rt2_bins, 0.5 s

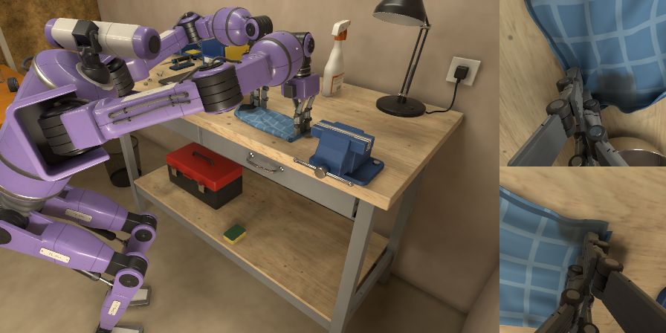R 735 26 918, 10 -10 -99, 69 -71 14, 0. L 610 209 931, 0 0 -100, -75 -66 0, 0. Camera 517 -917 1397, 5 83 -55, 100 -6 0

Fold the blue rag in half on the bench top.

0 128 128 128 128 128 128 255 129 130 122 128 128 128 225
